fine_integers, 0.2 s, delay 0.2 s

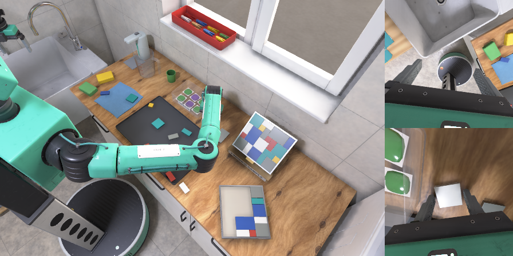R 663 -412 17, 0 0 -100, 23 -97 0, 61. L 348 507 303, 0 0 -100, 59 -80 0, 110. Base. Camera -38 -731 1065, 48 29 -83, 52 -85 0
66268,-41221,1747,-31168,-3681,42,6058,34833,50715,30302,29836,9819,-59,11000,0,0,0

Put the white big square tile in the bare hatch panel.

66216,-41272,1669,-31170,-3667,34,4557,34803,50708,30315,29831,9819,-59,11000,-1,8,-1
